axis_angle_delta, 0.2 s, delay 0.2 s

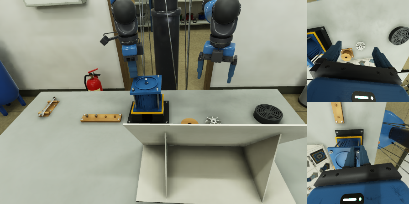R 423 -132 174, 0 0 -100, -99 -13 0, 15. L 460 171 169, 0 0 -100, 34 94 0, 94. Camera 1042 -4 525, -78 -7 -63, -5 100 -6

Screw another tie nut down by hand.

right position: 0.4 0.1 0.0; rotation: 0.00 -0.01 1.00 22.5
